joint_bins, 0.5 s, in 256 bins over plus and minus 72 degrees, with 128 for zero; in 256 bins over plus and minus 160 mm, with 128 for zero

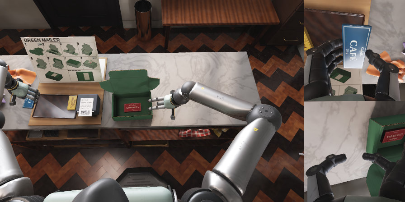R joints 90 49 -112 104 -52 -8 51, 549 -207 967, 20 21 -96, -4 98 21, 33, tips 0 -26 129, 23 102 129, 0 24 130, -23 102 129. L joints 89 40 -121 30 -71 24 -9, 618 572 989, 1 4 -100, 7 100 4, 51, tips 0 35 145, 23 -33 147, 0 -33 146, -23 -33 147. Torso joints 866. Base. Camera 156 -100 1940, 40 -2 -92, -4 -100 1

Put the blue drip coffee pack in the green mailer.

128 128 128 129 128 128 128 66 128 128 128 128 128 128 128 128 128 128 128 128 130 144 150 167 122 100 132 72 128 128 128 128 128 128 128 128 128 128 128 128 126 128 128 128
